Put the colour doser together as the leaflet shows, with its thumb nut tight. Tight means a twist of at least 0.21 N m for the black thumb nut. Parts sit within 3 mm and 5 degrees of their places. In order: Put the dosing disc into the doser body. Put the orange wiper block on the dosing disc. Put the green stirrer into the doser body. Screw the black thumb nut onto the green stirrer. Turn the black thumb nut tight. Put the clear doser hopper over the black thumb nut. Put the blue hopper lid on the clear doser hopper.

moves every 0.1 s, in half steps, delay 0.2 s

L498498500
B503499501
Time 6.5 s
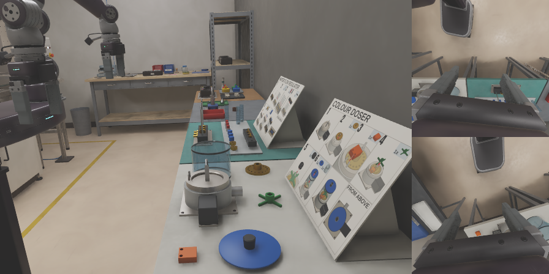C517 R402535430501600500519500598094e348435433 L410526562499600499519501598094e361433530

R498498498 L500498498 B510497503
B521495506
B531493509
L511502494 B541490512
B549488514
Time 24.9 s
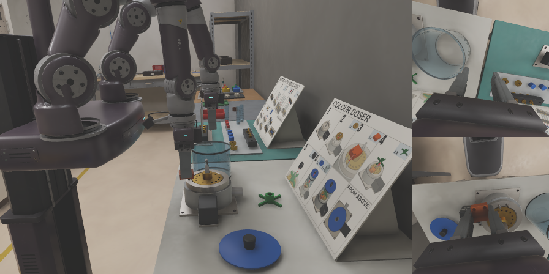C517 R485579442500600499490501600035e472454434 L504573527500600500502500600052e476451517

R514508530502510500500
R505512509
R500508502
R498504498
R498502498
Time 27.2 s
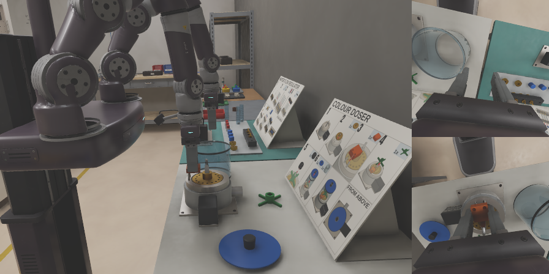C517 R488582455500600500501500600035e473459442 L503573527500600500502500600052e476451517

R498510498
hold
hold
hold
R497508496
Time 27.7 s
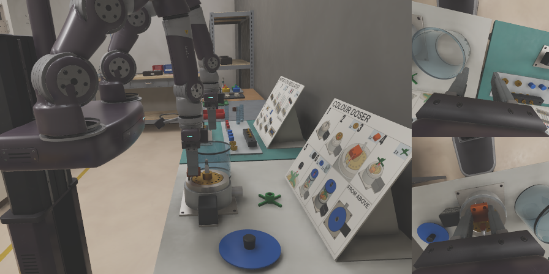C517 R489584455500600500501500600035e474461443 L504573527500600500502500600052e476451517

R497516496
R497518496
R497516496
hold
hold
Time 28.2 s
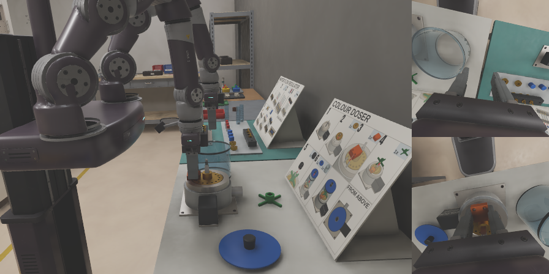C517 R489588455500600500501500600035e476464444 L504573527500600500502500600052e476451517

R497504496500500500515
hold
R500502498
hold
R498494498
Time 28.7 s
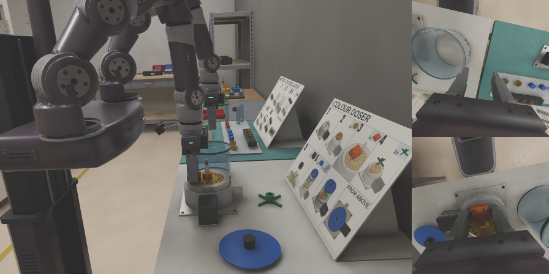C517 R489589455500600500501500600050e476464444 L504573527500600500502500600052e476452517

R498474498
R502450500
R520430499500498500500
R542422496500496500500
R570438494500494500500
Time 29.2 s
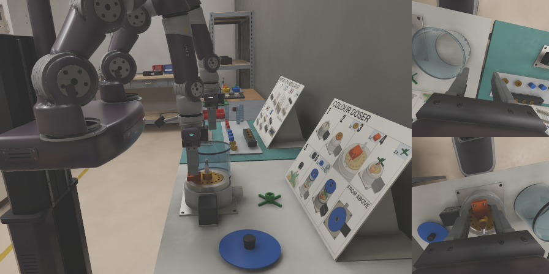C517 R490579455500600500500500600050e472457440 L503573527500600500502500600052e476451517

R592464491498492500500
R604492490498492500500
R603514488500494500500
R599532486500496500500
R595542487500496498500
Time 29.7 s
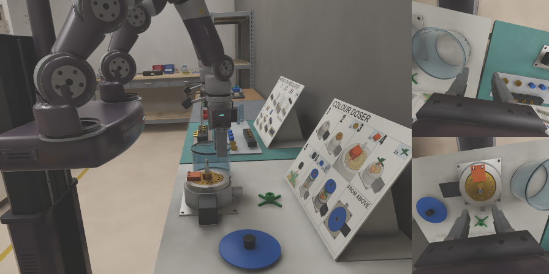C517 R514572453499600500494500600050e480458434 L504573527500600500502500600052e476451517

R589556487500494498500
R579566487
R569574488501496496500
R555574490
R535556493
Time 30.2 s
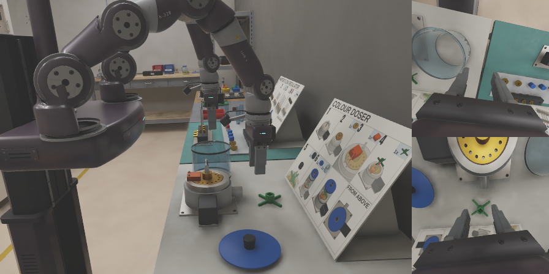C517 R537587450499600500490500599050e495478433 L504573527500600500502500600052e476451517

R516534496500500498500
R504518497
R500510498
R498504498
R498502498
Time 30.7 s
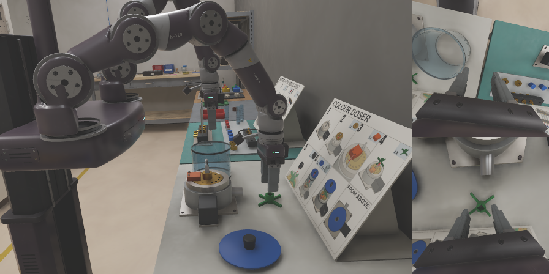C517 R542596450500600499489500599050e500488433 L503573527500600500502500600052e476451517

hold
hold
hold
R500512500
R502524500
R500530500500498500500
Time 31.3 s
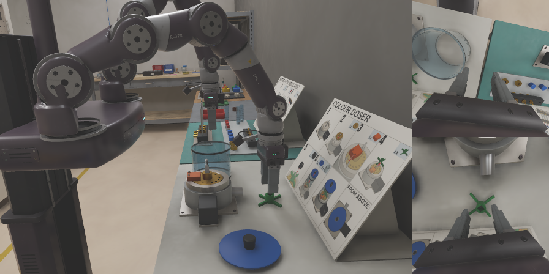C517 R542597450500600500489500599050e500488433 L504573527500600500502500600052e476451517

R498528498
R498522498
R498512498
hold
hold
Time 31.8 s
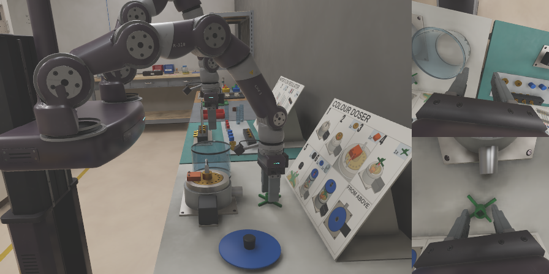C517 R543604450500600499488501599050e501495434 L504573527500600500502500600052e476451517

hold
R498498498502500500463
hold
hold
hold
R498486498
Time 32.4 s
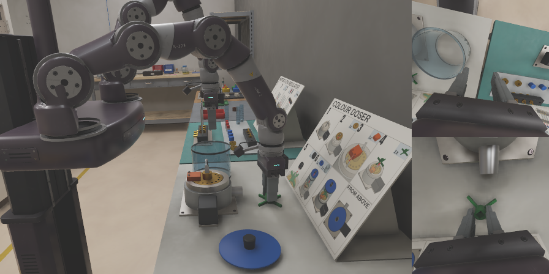C517 R543605450500600500488500599025e501495433 L504573527500600500502500600052e476451517

R498462498500502500500
R490434501500508500500
R476410503500518500500
R458402506498528500500
R441404508498534502500
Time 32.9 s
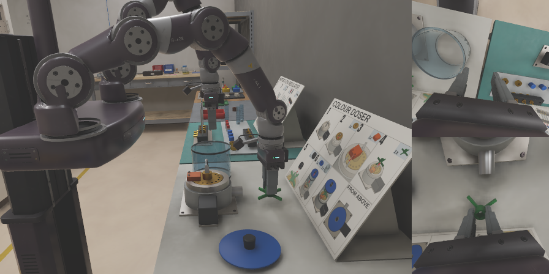C517 R542595450500600500493500600025e498483433 L504573527500600500502500600052e476451517

R427412510500536502500
R419420509500534502500
R410430509498534502500
R404440509498534502500
R398460508500532502500
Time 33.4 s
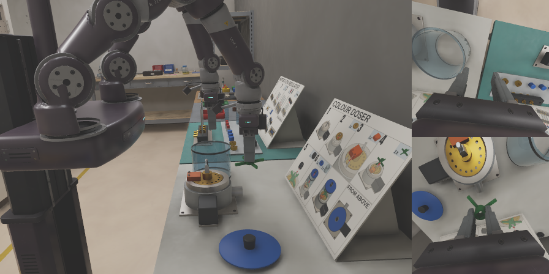C517 R524571453501600500523499597025e482460433 L503573527500600500502500600052e476451517

R398484506500528502500
R416502504500522502500
R450514501500512502500
R478516499
R492512499
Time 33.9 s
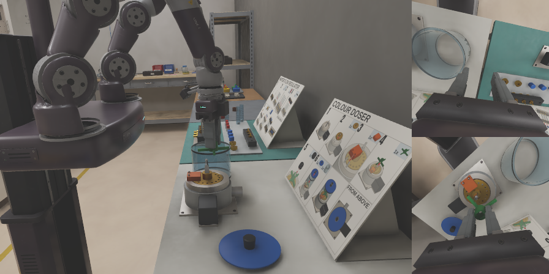C517 R501566455501600500547499589025e469451434 L503573527500600500502500600052e476452517

R496508499
R496504499
hold
hold
hold
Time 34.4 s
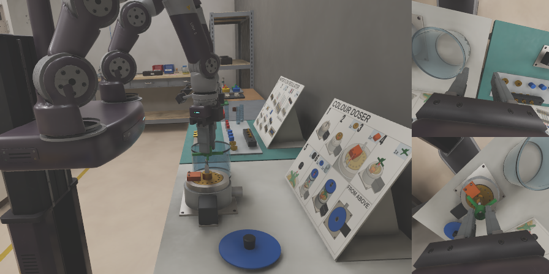C517 R499569455500600500547500588025e470452435 L504573527500600500502500600052e476451517

hold
R494502499500502500500
R490504497
R492506497
R496510499
R498518498
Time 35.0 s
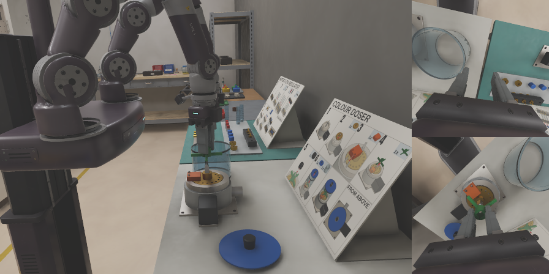C517 R498569455500600500548500588025e470452435 L504573527500600500502500600052e476451517

R500522498
R500520498
R497520496
R495520497
R498520498
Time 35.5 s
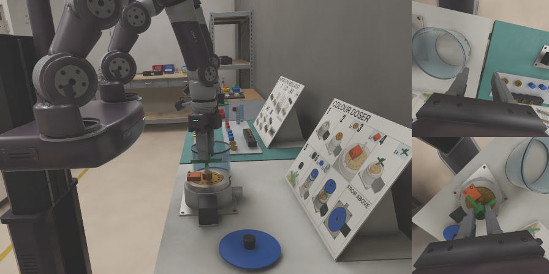C517 R498575455500600500548500588025e473456437 L504573527500600500502500600052e476451517

R498520498
R498520498
R498516498
R496512499
hold
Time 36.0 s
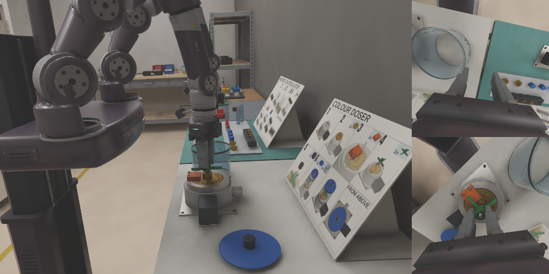C517 R498580455500600500548500588025e476460439 L504573527500600500502500600052e476451517

hold
R497502496500500500525
hold
hold
R498498498
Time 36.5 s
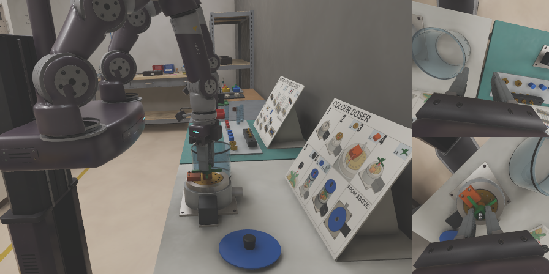C517 R498582455500600500548500588047e477461439 L503573527500600500502500600052e476451517

R498494498
R498476498
R497454496
R500440484500496500500
R501438464500492502500
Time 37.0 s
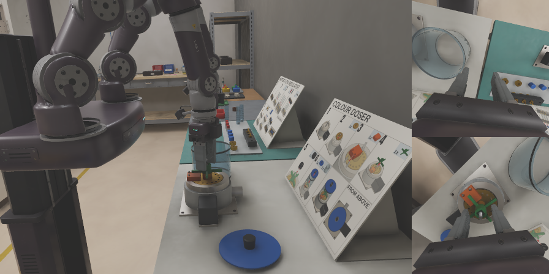C517 R498579455501600500548500588050e475460439 L504573527500600500502500600052e476451517

R503454435500486502500
R503476409500482500500
R502492397498478500500e510482444 Le498500500
R501498395498478500500
R501502395498478500500
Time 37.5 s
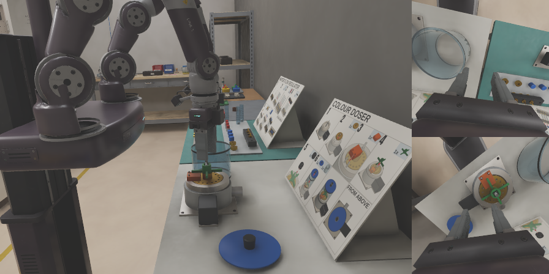C517 R499568437500600501535499594050e471449424 L504573527500600500502500600052e476452517

R501504395498478500500
R503506395498478500500
R503508393498478500500
R503508393498478500500
R502508399498478500500
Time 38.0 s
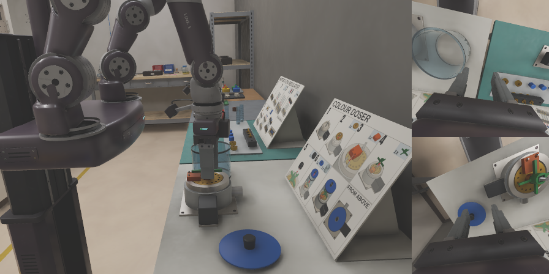C517 R501569409500600501515499599050e474448407 L503573527500600500502500600052e476452517

R500506417498482498500
R499504437498488498500
R499502466498494500500
R498500488
hold
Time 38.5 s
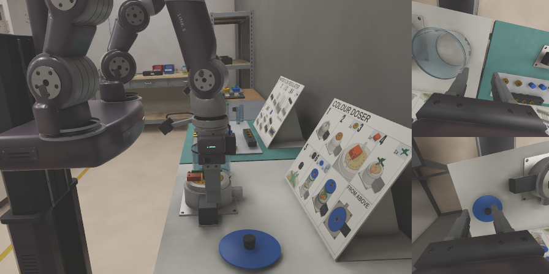C517 R502571389500600501502499600050e475450395 L503573526500600500502500600052e476452517

hold
hold
hold
R498498500
hold
hold
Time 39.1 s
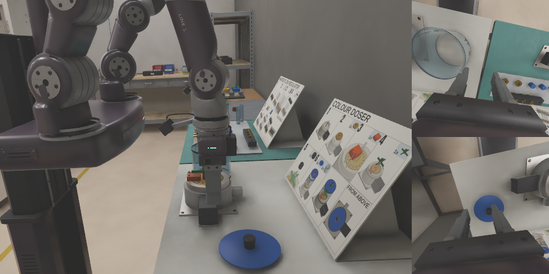C517 R502571389500600500502500600050e475450395 L503573527500600500502500600052e476452517

R498500500
hold
B501500500
B508500500
B522500500
B536500500
B546500500
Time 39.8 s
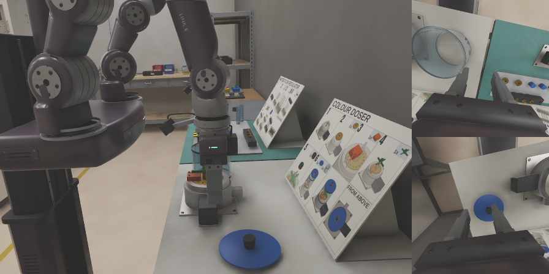C517 R504570389501600500502500600050e480450395 L506572527501600500502500600052e480452517

B550500501
R504500499 B548500501
B541500500
B530500500
B514500500
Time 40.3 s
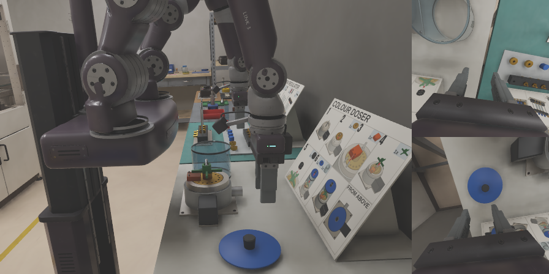C517 R530571389499600500502500600050e500450395 L531573526499600500501500600052e500452517

hold
hold
hold
hold
hold
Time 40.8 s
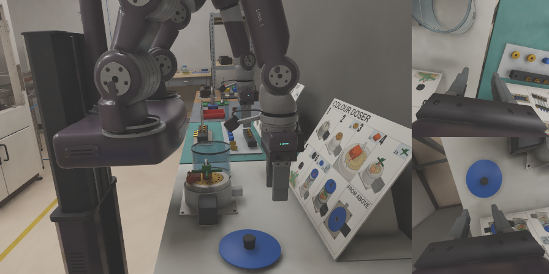C517 R533570389500600500502500600050e507450395 L534572526500600500501500600052e508451517

hold
hold
hold
L517504492
L542514484
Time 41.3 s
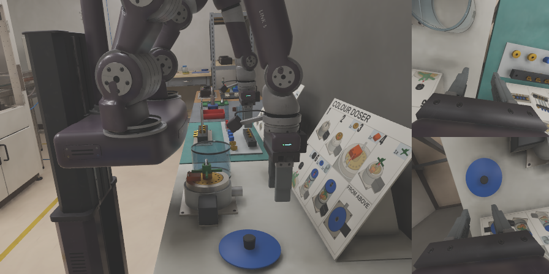C517 R534571389500600500502500600050e508450395 L535573526500600500502500600052e508451517

R502500500 L567522476500498500500
L583528470
L590530467
L588528467500498498500
L590528467
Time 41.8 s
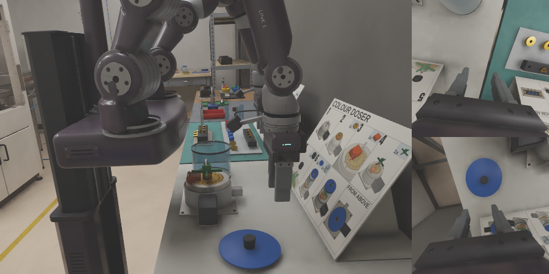C517 R535571389500600500502500600050e508450395 L554579520499600500500500600052e520461513

L590530467
L592532467500498498500
L592534465
L590532467499498496500
L591532469499498496500
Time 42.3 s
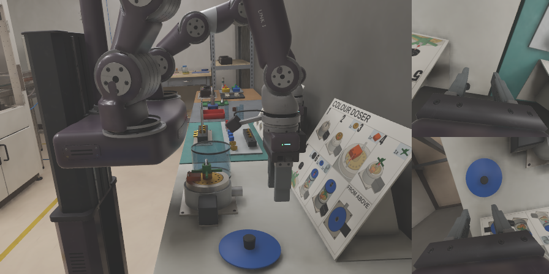C517 R534571389500600500502500600050e508450395 L579588511499600500499500600052e533478507

L585536472500498498500
L575538475500498498500
L548530483
L521522493
L506512499
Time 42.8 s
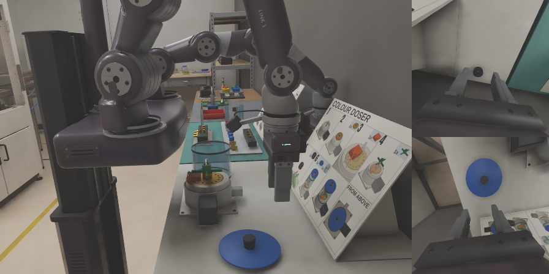C517 R534571389500600500502500600050e507450395 L599597504499600500497500600052e541501503

L502506500
L500504500
hold
L498500500
hold
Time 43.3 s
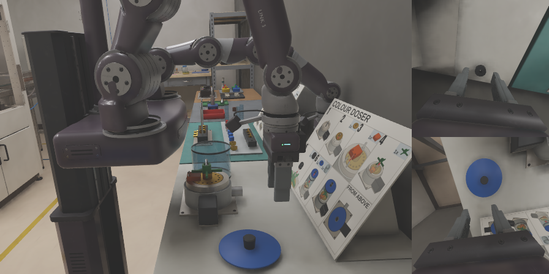C517 R534571389500600500502500600050e508450395 L600600504500600500497500600052e542505503

hold
L496512503500498500500
L496526503
L496534503
L496534501
L498524500500500498500
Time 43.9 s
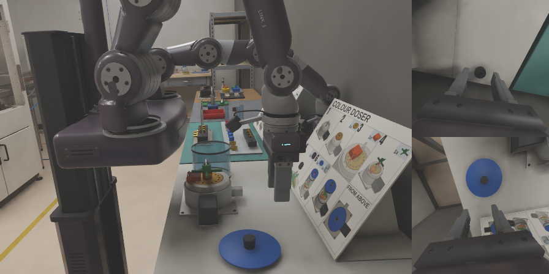C517 R534571389500600500502500600050e508450395 L600604504500600500496500600052e542509503

L498512500
L498504500
hold
hold
L498498500500500500464
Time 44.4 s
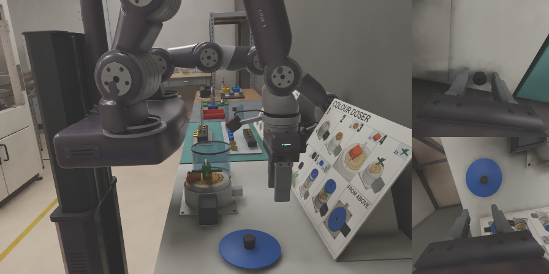C517 R534571389500600500502500600050e507450395 L600609504500600500496500600052e542512503

hold
hold
hold
L496494501
L494476501
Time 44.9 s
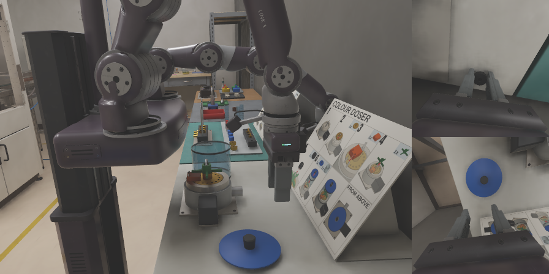C517 R534571389500600500502500600050e508450395 L600609504500600500496500600029e542513503

L490452501500498500500
L468434504500492500500
L441426508500484500500
L422426503498472502500
L414432494498462502500
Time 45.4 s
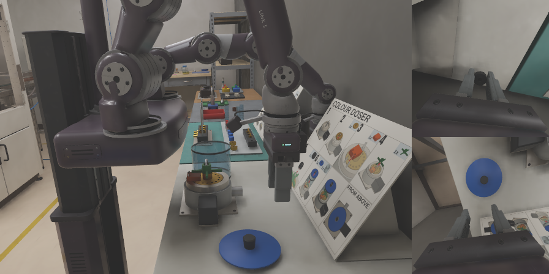C517 R534571389500600500502500600050e508450395 L596599505501600500492500600029e541501503

L416436477498454502500
L422436460499446504500
L428438448499442504500
L431442439498442502500
L430444435498440502500
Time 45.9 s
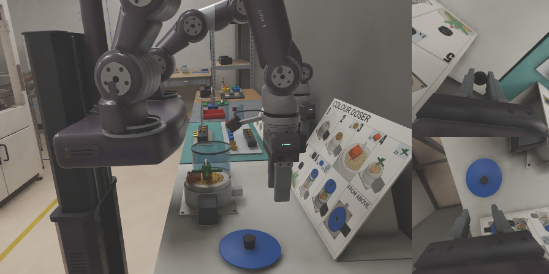C517 R534571389500600500502500600050e508450395 L575581500501600500453501588029e530472501

L430444435498440502500
L430448435498442502500
L432448433498442502500
L432448433496442503500
L434448435496442503500
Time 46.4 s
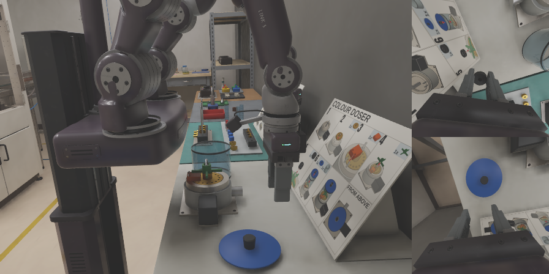C517 R534571389500600500502500600050e508450395 L556565481501600501411501547029e513453489

L444456445498450502500
L458466457498462502500
L477482477498478500500
L491494493
hold
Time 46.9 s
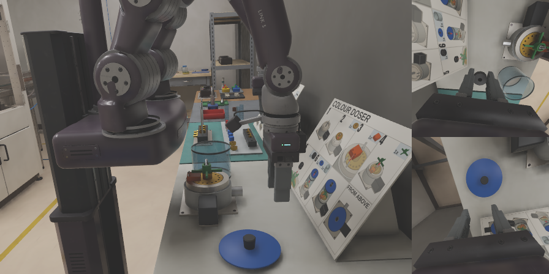C517 R534571389500600500502500600050e508450395 L544555468501600500400501509029e501445485

L498498500
B499500500
B490500500
B475500500
L490496501500500500500 B462500500
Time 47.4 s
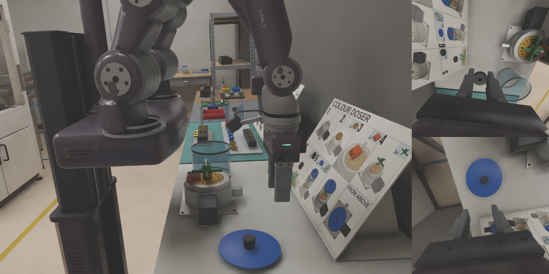C517 R534571389500600500502500600050e508450395 L543555468501600500400501509029e500445485

B456500501
B459500501
B471500500
B487500500
hold
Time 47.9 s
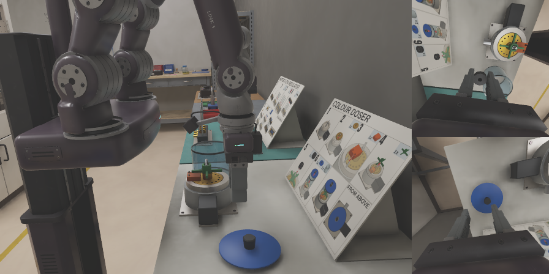C517 R512570389501600500501500600050e489450395 L521554468501600500400501508029e481445485

hold
hold
hold
hold
hold
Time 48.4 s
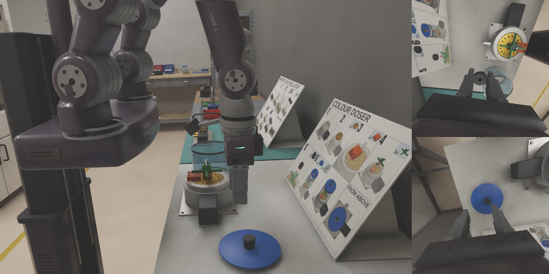C517 R513571389500600500501500600050e486450395 L522555468500600500400500508029e479445485

hold
hold
hold
L483504492500490500500
L465512483500478500500
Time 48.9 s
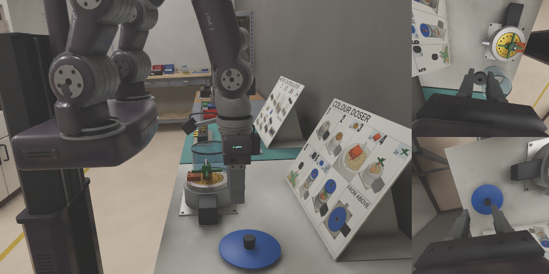C517 R513571389500600500501500600050e486450395 L522555468500600500400500508029e479445485

L449522471500466500500
L440530464498458500500
L434536459498452500500
L429538457498450500500
L434538461498454500500
